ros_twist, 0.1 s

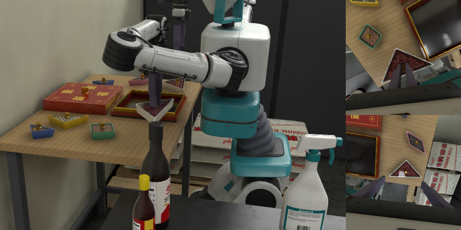R 297 -405 197, 0 0 -100, 0 -100 0, 128. L 288 99 105, -1 1 -100, -33 -94 0, 14. Base. Camera 3 1379 562, 16 -92 -36, -98 -18 3

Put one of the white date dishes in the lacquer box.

right_twist: {linear: {x: 0.000, y: 0.000, z: 0.000}, angular: {x: 0.00, y: 0.00, z: 0.00}}
right_gripper: {position: 0.128}
left_twist: {linear: {x: -0.009, y: -0.091, z: 0.010}, angular: {x: -0.04, y: -0.07, z: 0.11}}
left_gripper: {position: 0.000}
cmd_vel: {linear: {x: 0.000, y: 0.000}, angular: {z: 0.00}}
